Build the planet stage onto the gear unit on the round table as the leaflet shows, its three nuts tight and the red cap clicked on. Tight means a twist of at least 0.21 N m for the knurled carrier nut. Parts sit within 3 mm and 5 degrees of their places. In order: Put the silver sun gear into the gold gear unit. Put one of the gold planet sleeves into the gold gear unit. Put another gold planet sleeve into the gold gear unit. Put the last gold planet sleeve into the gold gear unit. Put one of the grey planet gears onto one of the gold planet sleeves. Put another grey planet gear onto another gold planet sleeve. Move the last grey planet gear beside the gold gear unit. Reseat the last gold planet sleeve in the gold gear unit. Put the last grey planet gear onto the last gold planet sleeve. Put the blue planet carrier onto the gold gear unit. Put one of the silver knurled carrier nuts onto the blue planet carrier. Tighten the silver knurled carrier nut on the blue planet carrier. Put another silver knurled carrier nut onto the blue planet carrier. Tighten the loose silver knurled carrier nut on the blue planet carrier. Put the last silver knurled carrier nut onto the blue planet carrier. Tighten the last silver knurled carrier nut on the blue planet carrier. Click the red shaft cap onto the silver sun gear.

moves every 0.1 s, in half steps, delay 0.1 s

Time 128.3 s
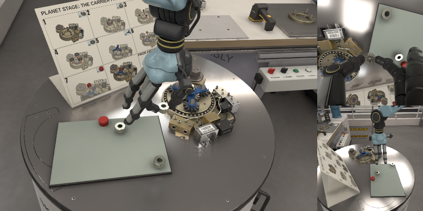C542 R510623386499600499407499464023t500475675i530603674m500521677r470594676e463490298

R589506582502454499500
R583512577502456499500
R562524560501468497500
R537530538502480496500
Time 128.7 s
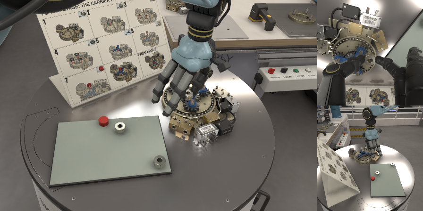C542 R528625402498600499423498437023t500475675i530603674m500521677r470594676e476508307

R516520516
R505506504
hold
hold
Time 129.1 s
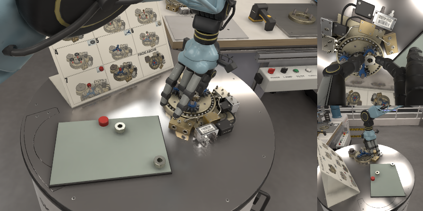C542 R532628405500600500426500432023t500475675i530603674m500521677r470594676e480515311

hold
hold
R499498498
hold
R499498498
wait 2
Ri500506496m500469486r500507497
